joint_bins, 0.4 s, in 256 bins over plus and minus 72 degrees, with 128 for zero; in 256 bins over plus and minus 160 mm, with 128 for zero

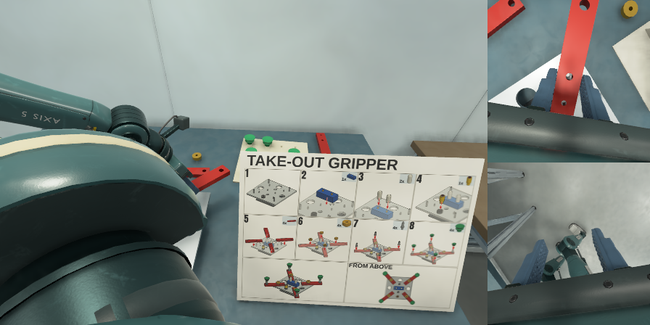R joints 98 97 -94 124 -89 93 -110, 310 -421 167, 0 0 -100, -68 -73 0, 60. L joints 52 130 -83 139 -101 34 19, 240 451 121, 40 1 -92, 2 -100 0, 32. Torso joints 406. Base. Head 50 40. Camera 84 65 524, 49 59 -64, 76 -64 0

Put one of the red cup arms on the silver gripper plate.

128 128 128 128 128 128 128 140 128 126 125 127 123 127 131 0 128 128 128 128 128 128
